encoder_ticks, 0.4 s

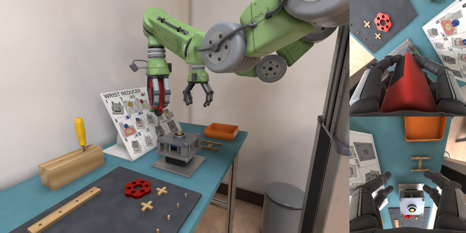R joints 1 -39 68 87 112 158 -69, 375 -203 195, 0 1 -100, -100 1 0, 69, tips 18 -43 147, 18 43 147, -18 43 147, -18 -43 147. L joints -23 -31 84 62 114 155 -82, 414 57 234, 0 0 -100, 77 -63 0, 21, tips 20 19 145, 18 -19 145, -18 -15 145, -18 17 146. Torso joints 824. Base. Camera 47 582 350, 48 -84 -25, -87 -50 -2
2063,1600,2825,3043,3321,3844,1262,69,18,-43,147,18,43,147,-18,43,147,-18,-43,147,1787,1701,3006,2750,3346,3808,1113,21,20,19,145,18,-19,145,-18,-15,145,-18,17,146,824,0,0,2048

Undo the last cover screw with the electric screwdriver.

2063,1602,2827,3039,3319,3845,1261,70,18,-43,147,18,43,147,-18,43,147,-18,-43,147,1790,1705,2980,2763,3360,3795,1123,6,19,-11,129,18,26,117,-18,26,117,-18,-26,117,823,0,0,2048
